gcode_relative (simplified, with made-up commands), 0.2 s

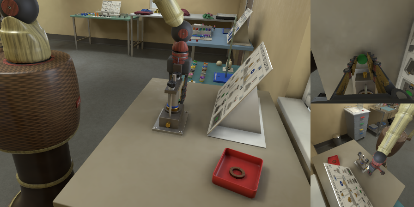R 624 -6 837, 0 0 -100, 96 -28 0, 33. Base. Camera 495 -913 1263, 4 89 -44, 100 -3 3

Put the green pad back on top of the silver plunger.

G91 G1 X-0.5 Y-1.9 Z39.5 A0.0 B0.0 C0.0 S20.0
